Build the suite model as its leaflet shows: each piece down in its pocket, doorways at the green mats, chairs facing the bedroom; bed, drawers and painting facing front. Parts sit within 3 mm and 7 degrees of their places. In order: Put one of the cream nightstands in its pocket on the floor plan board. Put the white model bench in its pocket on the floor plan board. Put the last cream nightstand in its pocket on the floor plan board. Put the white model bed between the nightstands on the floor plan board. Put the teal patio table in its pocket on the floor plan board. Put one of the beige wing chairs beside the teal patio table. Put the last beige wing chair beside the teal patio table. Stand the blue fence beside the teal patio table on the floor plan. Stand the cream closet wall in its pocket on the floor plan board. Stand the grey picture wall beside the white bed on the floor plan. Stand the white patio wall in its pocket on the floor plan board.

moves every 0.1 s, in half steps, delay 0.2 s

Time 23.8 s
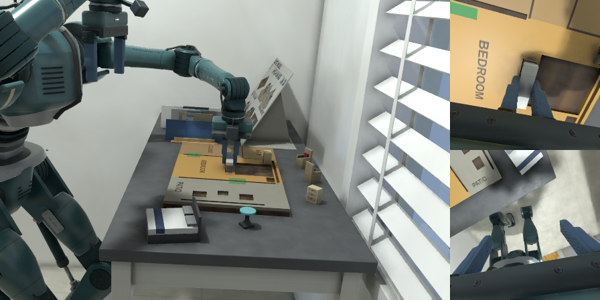C517 R440545498500600501476501403110e415525435 L510615571499600510600501499019e473552630

L500504496
L500502496497500499500
L501504497493500500500
L500506500490500499500
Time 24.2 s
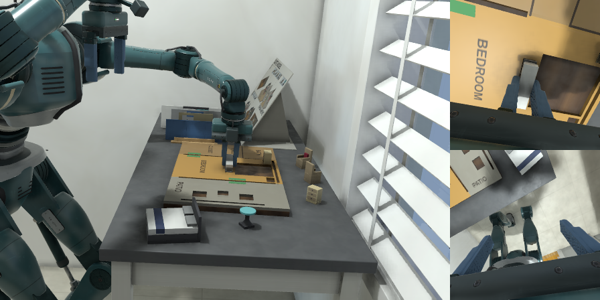C517 R440545498500600501476501403110e415525435 L510616570499600510600501499019e473553630

L501506502488500500500
L501506502491500501500
L501506502
hold
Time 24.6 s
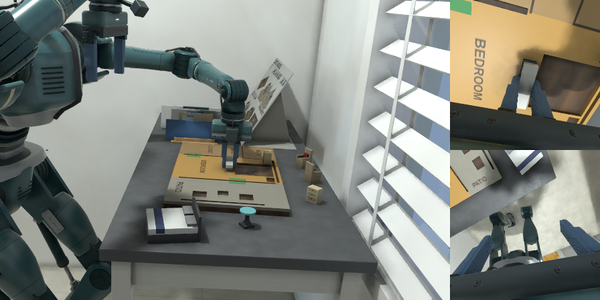C517 R440545498500600501476501403110e415525435 L510617571499600502600501499019e472554633

L500504500
hold
hold
L500500500
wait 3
L500500500500500500514
L500500500500500500511
hold
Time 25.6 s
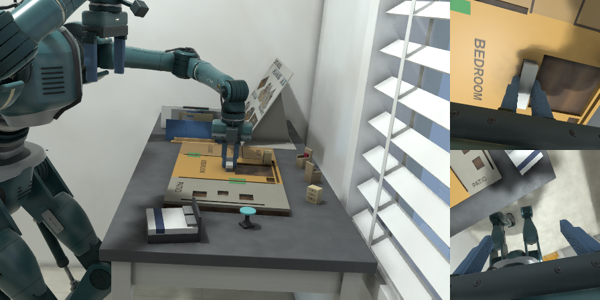C517 R440545498500600501476501403110e415525435 L510618571499600501600501499019e472554633

hold
L500494500
L501476502
L506458506500504500500
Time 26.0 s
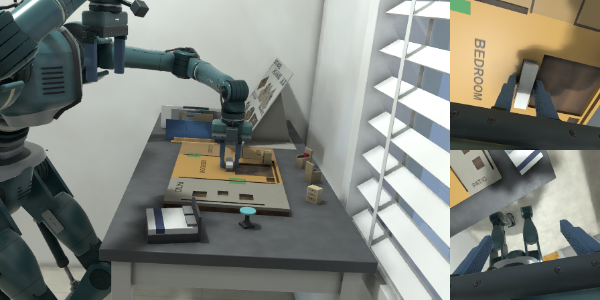C517 R440545498500600501476501403110e415525435 L510618571499600501600501499030e472554633

L518452517500510500500
L535460532500520500520
L550476549500534500500
L558490558500546500500
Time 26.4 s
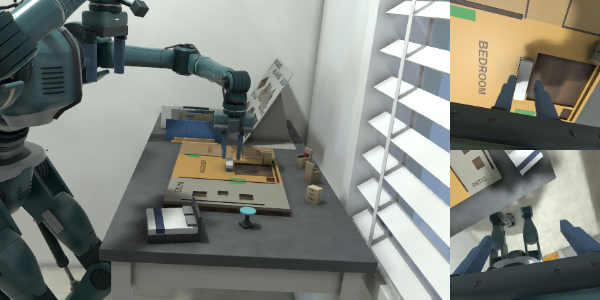C517 R440545498500600501476501403110e415525435 L512610572499600501600501495030e471551634

L564496563500554500500
L565498560500554500500
L557500556500546500500
L548500545500534500500
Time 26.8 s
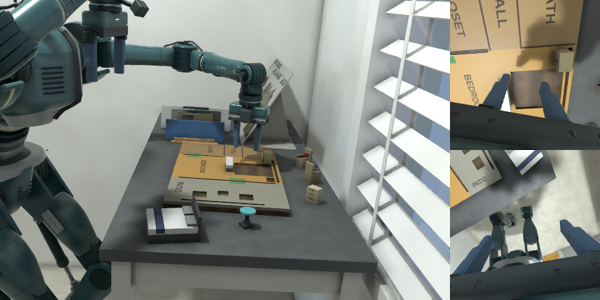C517 R440545498500600501476501403110e415525435 L524607584499600501593501464050e471550636

L538500537500524500500
L526500526499516498500
L513500513
hold
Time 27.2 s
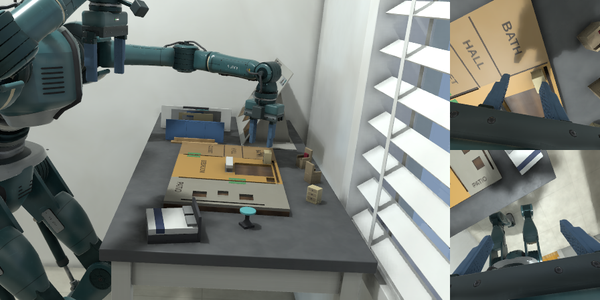C517 R440545498500600501476501403110e415525435 L535607594498600501580502440050e472550634

hold
hold
B506498492
B517492477
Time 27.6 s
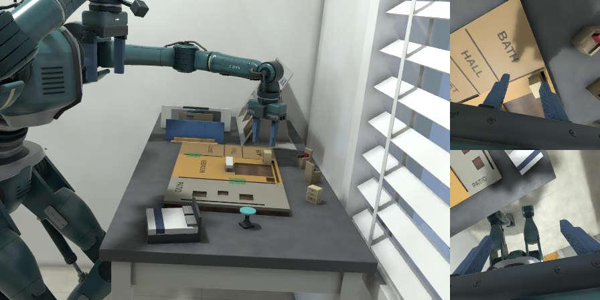C517 R440545498500600501476501403110e415525435 L536607596499600500578501438050e472550634

B531486459
B540481445
B544479439
B543479442
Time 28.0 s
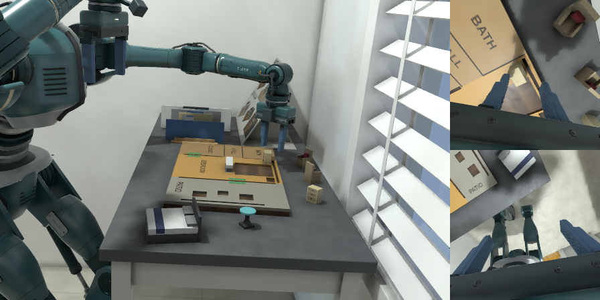C517 R442545489501600501470501405110e413525428 L544607581500600500574500433050e482550623

B537482451
B525488466
L499498503500500500500 B510495484
L499498506
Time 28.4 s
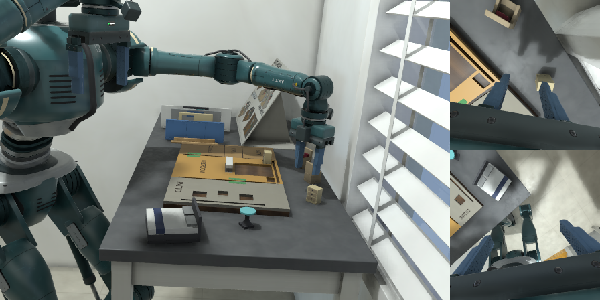C517 R446545464500600501454501411110e406525409 L562607537499600501562501421050e508550589

hold
hold
hold
hold
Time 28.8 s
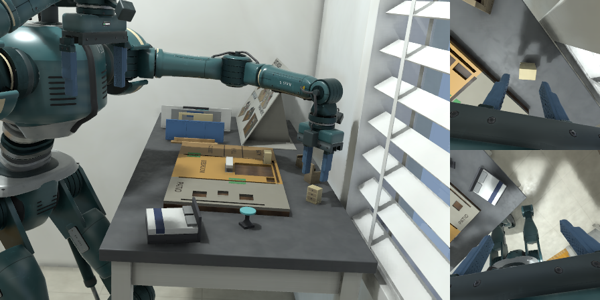C517 R445545461501600501451501413110e404525407 L563607531499600501560501420050e511550584

hold
L506496498
L511494498
L508504497
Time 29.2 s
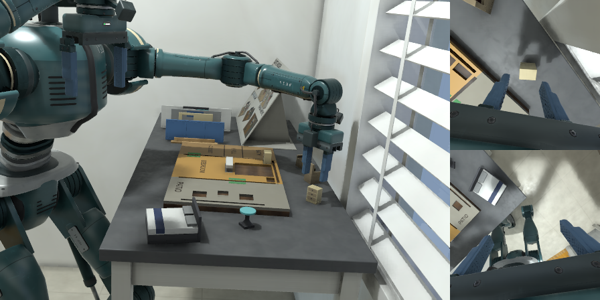C517 R445545461500600501451501413110e404525407 L563607531499600501560501420050e511550584

L503516498
L500514500
hold
hold
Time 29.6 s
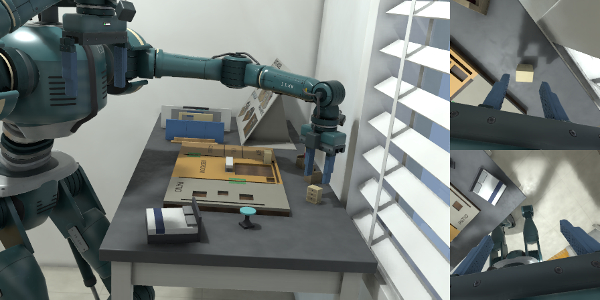C517 R445545461500600501451501413110e404525407 L565608530499600501559501420050e511550582

hold
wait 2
L501508502500492500500
L501518502500482500500
L500522500500480500500
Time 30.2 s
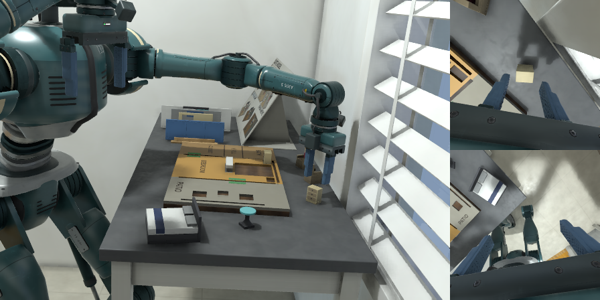C517 R445545461500600501451501413110e404525407 L565608531499600501560501420050e511550582

L500522500500480500500
L500528500
L500534500500494500500
L500534500
